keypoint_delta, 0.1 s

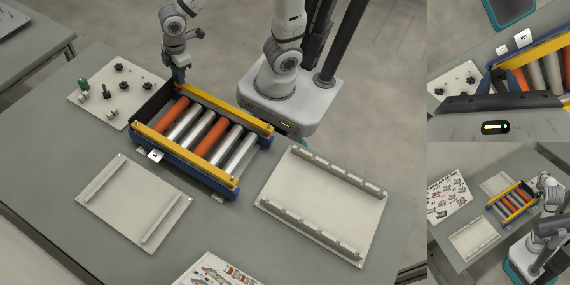R -103 771 767, 0 100 0, 57 0 -82, 34. Base. Camera 1722, 2 84 55, 100 -2 0

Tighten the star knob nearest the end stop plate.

R500500500511500493489500507 B500500500
